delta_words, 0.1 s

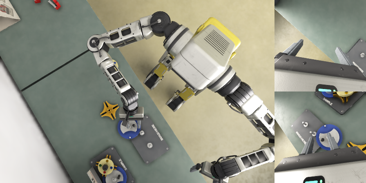R -9 1012 -42, 8 79 -61, -100 9 -1, 45. L 329 992 -279, -20 90 -40, -89 0 45, 110. Base. Camera 1115, 1 99 13, 100 -1 0

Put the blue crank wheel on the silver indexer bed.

R right 1 down 12 away 1 tipnear 1 L right 0 B500500500
